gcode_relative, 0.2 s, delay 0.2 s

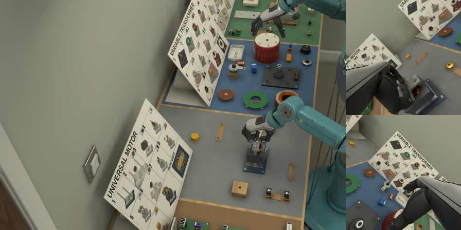R 419 -209 1048, 0 0 -100, 100 0 0, 96, tips 15 -12 123, 21 106 124, 4 106 125. L 391 290 960, 0 0 -100, -100 -2 0, 8, tips 18 -30 107, 18 -62 108, 6 -45 65. Base. Camera 262 1402 2280, 25 -65 -72, -96 -26 -10

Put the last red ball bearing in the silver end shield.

T2 G91 G1 X0.0 Y0.0 Z0.0 A0.0 B0.0 C0.0 S5.4
T2 M100 (thumb) 0.2 1.7 1.5
T2 M100 (index) -0.9 -3.2 1.2
